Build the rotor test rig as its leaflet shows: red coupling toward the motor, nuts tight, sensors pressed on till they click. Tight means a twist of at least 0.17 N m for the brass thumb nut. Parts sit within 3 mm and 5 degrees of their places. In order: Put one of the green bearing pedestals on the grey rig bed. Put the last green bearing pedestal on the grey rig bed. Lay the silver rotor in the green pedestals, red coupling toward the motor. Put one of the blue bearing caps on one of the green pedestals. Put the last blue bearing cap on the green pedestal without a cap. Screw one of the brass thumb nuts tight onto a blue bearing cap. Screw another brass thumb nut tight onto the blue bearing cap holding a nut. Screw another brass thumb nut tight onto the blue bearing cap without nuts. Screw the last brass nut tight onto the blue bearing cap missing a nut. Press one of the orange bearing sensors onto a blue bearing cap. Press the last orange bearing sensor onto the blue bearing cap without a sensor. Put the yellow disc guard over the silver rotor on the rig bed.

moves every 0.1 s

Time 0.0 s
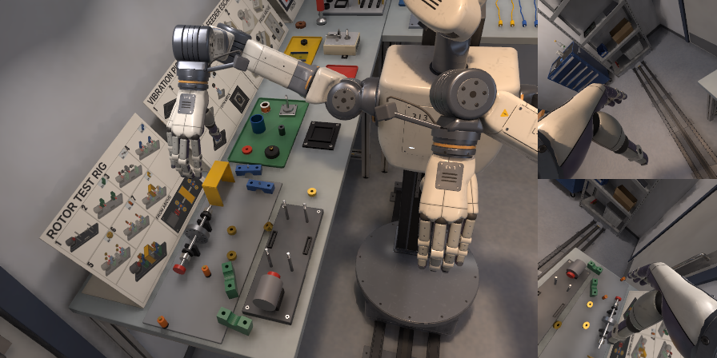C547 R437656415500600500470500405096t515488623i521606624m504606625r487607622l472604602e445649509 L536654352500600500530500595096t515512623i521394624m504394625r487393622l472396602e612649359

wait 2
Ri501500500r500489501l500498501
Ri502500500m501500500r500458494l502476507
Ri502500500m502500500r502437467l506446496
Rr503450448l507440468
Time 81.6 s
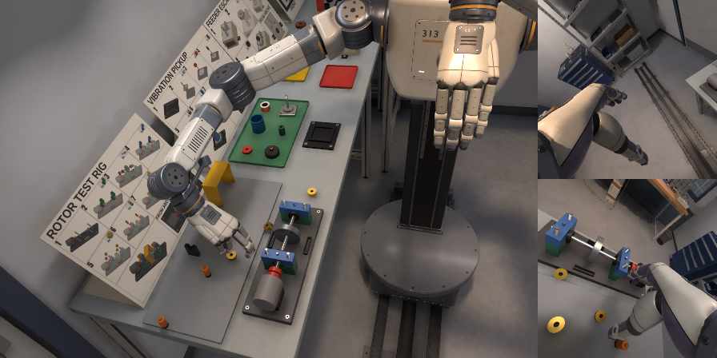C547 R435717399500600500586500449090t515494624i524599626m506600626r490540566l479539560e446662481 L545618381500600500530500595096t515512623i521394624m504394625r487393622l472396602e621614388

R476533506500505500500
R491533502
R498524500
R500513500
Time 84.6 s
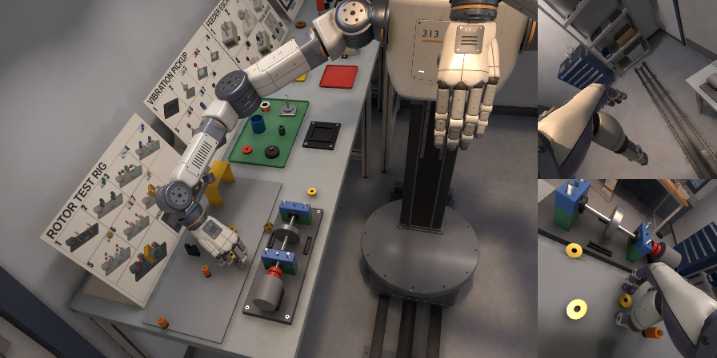C547 R433735403500600500584500446039t515520624i524573625m506574625r490540566l479539560e448669482 L545618381500600500530500595096t515512623i521394624m504394625r487393622l472396602e621614388

R500498500
hold
R500498500
R500499500
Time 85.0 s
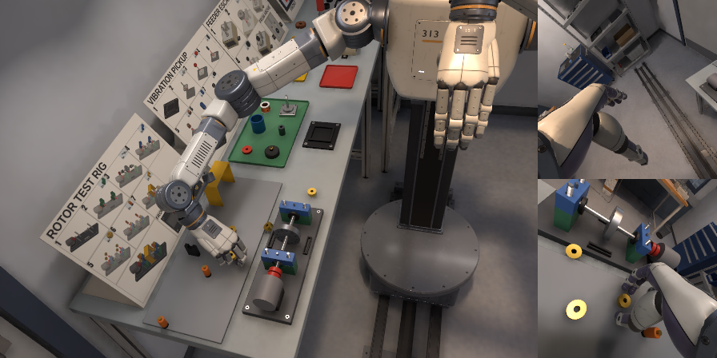C547 R433734403500600500584500446039t515520624i524573625m506574625r490540566l479539560e448669482 L545618381500600500530500595096t515512623i521394624m504394625r487393622l472396602e621614388

hold
hold
Rt500505500i500495500m500495500
hold
Rt500505500i500495500m500495500
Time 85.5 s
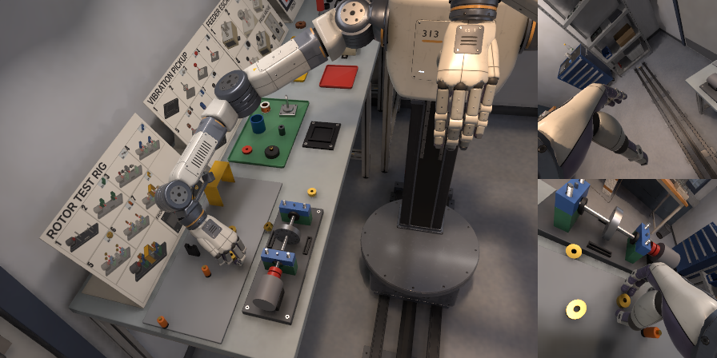C547 R433734403500600500584500446030t515524624i524569625m506569625r490540566l479539560e448669482 L545618380500600500530500595096t515512623i521394624m504394625r487393622l472396602e621614388

Rt500504500i500495500m500495500
Rt500504500i500495500m500495500
Rt500504500i500495500m500495500
Rt500504500i500495500m500495500
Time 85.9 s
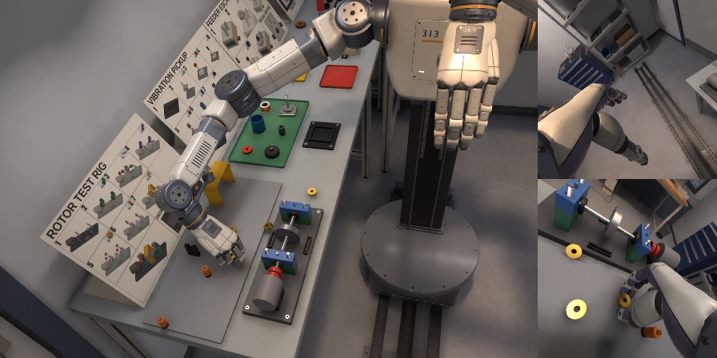C547 R433734403500600500584500446020t515528624i524564626m506563625r490540566l479539560e448669482 L545618380500600500530500595096t515512623i521394624m504394625r487393622l472396602e621614388

Rt500504500i500495500m500495500
Rt500501500i500499500m500499500
Rt500508498i499497499m500498499r500500499l500500499
Rt501515495i499494497m500495497r500500497l500500497
Rt502518494i498491497m499493496l501500497
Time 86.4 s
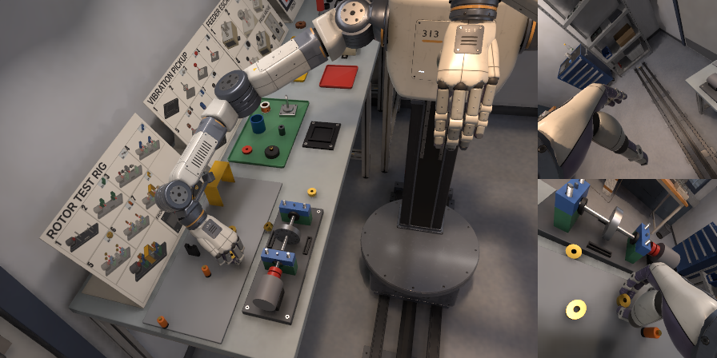C547 R433734403500600500584500446017t515530624i524562626m506562625r490540565l479539558e448669482 L545618380500600500530500595096t515512623i521394624m504394625r487393622l472396602e621614388

Rr500500497
R500499500t501511497i499492498m500494498r500500497l501501497
R500494500m500495499
R500485500r500500497l500500498
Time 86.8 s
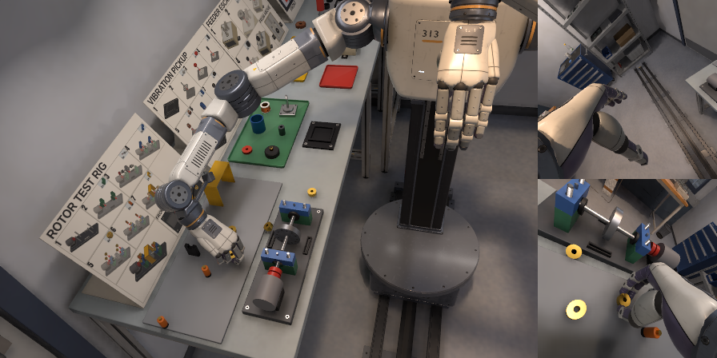C547 R433733403500600500584500446017t515530624i524563626m506561625r490540561l479540555e448669482 L545618380500600500530500595096t515512623i521394624m504394625r487393622l472396602e621614388

R505477498500493500500r500501497l500500498
R514473495500481500500
R522473491500470500500
R526475490501464500500t501512497r499501498l500501499
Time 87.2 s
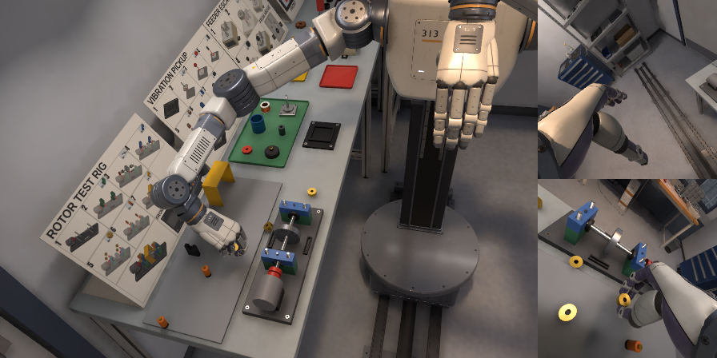C547 R438723401500600499594500466017t515530624i524562626m506561625r490541558l479540553e448666478 L545618381500600500530500595096t515512623i521394624m504394625r487393622l472396602e621614388

R528478489501461501500t501514496i498491497m500493497
R529479489501460500500t501516496i498490497l500501499
R529479490501460500500t501517495m500493497r500501499l500501499e515488462
R528479490501460500500e516486465
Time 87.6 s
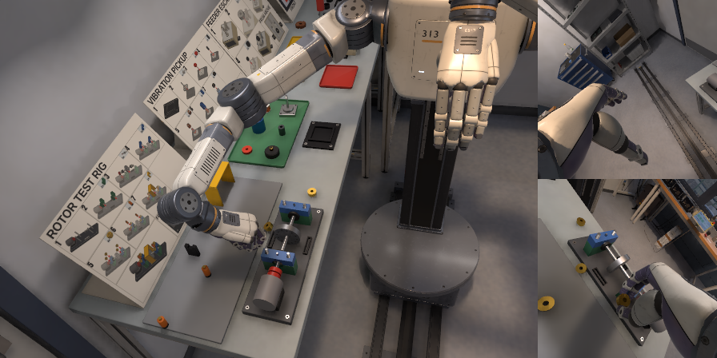C547 R449715397500600500598500519016t515530624i524562626m506561625r490542557l478541552e453662463 L545618380500600500530500595096t515512623i521394624m504394625r487393622l472396602e621614388

R527480490500462500500t501514496i499491497m500494497r500501499e514484469
R524483491500467500500t501516495i498490497m500493497e512484474
R518491494501475500500e510486481
R510503497501486500500t501514496i498491497m500494498e507493488
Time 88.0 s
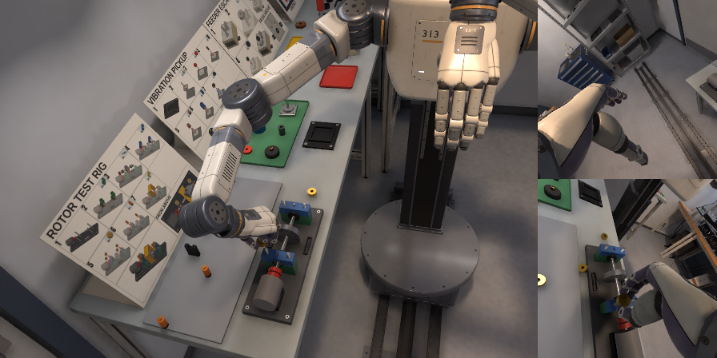C547 R458708393499600500579501561016t515530624i524562626m506561625r490543556l478542551e458656453 L545618380500600500530500595096t515512623i521394624m504394625r487393622l472396602e621614388

R503510499501495500500t501512497i499492498m500495498e504498495
Rt501511497
hold
hold
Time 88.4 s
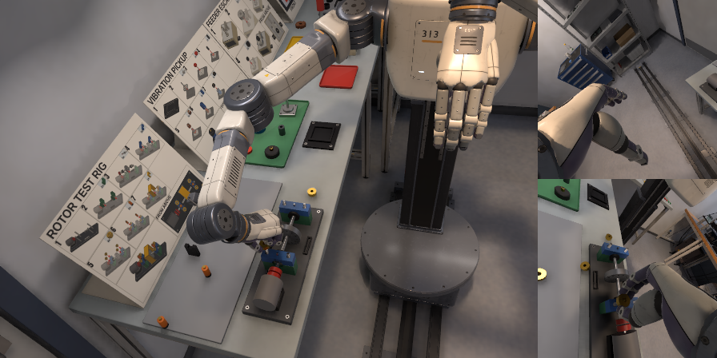C547 R459711393499600501576500565017t515530624i524562626m507561625r490543556l478542551e459656451 L545619380500600500530500595096t515512623i521394624m504394625r487393622l472396602e621614388

hold
R500501500
R500503500
R500505500499500500500
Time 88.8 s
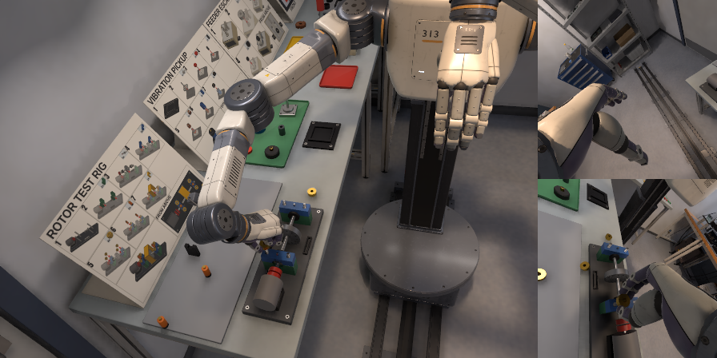C547 R459711393499600501576500564017t515530624i524562626m507561625r490543556l478542551e459656451 L545618381500600500530500595096t515512623i521394624m504394625r487393622l472396602e621614388

R501506500
R500506500
R500506500
R500506500
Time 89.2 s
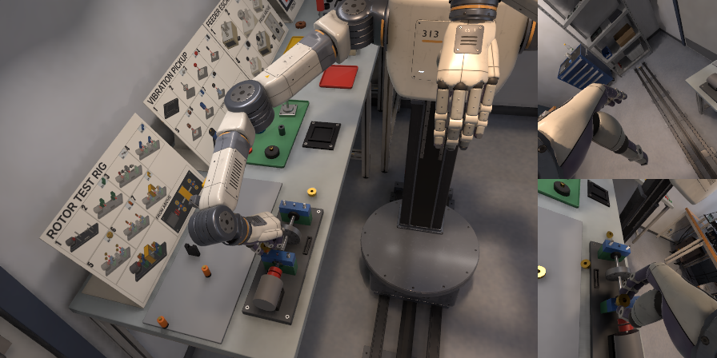C547 R459714393499600500576501564017t515530624i524562626m507561625r490543556l478542551e459657451 L545618381500600500530500595096t515512623i521394624m504394625r487393622l472396602e621614388

R500506500
R500506500
R500505500
hold
